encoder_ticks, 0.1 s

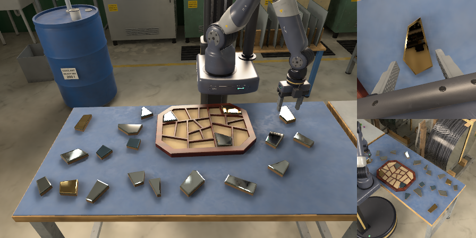R joints -48 41 109 0 31 42, 299 270 51, 0 0 -100, -11 99 0, 69. Torso joints 530. Base. Camera 1195 -135 722, -78 -5 -63, -3 100 -5
1497,2513,3284,2049,2396,2529,69,530,0,0,2048

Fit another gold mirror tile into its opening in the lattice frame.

1502,2533,3282,2049,2379,2525,69,530,0,0,2048
